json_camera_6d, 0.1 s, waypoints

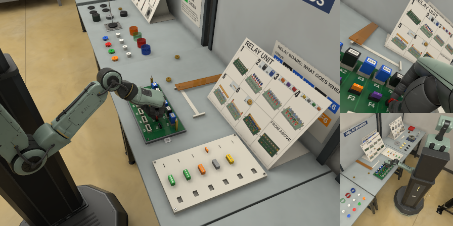R -55 8 1046, 12 68 72, 98 -19 2, 0, tips 18 45 148, 22 66 151, 8 54 76, -13 51 67. Base. Camera 784, -1 -71 -71
{"arm": {"position": [-0.055, 0.008, 1.046], "rotation": [-0.151, -0.703, 0.695, 0.981, -0.193, 0.018], "gripper": 0.000, "thumb": [0.018, 0.045, 0.148], "index": [0.022, 0.066, 0.151], "middle": [0.008, 0.054, 0.076], "ring": [-0.013, 0.051, 0.067]}, "base": [0.000, 0.000, 0.000]}

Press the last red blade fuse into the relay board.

{"arm": {"position": [-0.055, 0.009, 1.047], "rotation": [-0.153, -0.702, 0.696, 0.979, -0.202, 0.011], "gripper": 0.000, "thumb": [0.019, 0.042, 0.148], "index": [0.022, 0.069, 0.151], "middle": [0.008, 0.054, 0.075], "ring": [-0.013, 0.051, 0.068]}, "base": [0.000, 0.000, 0.000]}
